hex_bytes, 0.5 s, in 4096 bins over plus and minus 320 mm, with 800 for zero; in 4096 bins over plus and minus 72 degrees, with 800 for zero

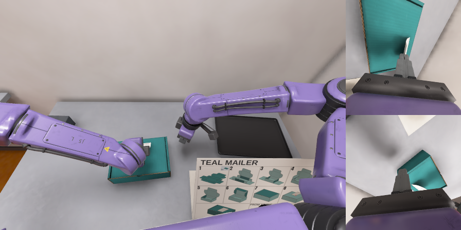R 41 565 298, -17 98 -2, -39 -9 -92, 0. L -130 569 258, -6 87 49, -10 -50 86, 0. Base. Head -9 53. Camera 738, 0 80 60, 100 0 0

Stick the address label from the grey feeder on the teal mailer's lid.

800800800800800800FFC7FF750861800800800FFF800800800800800
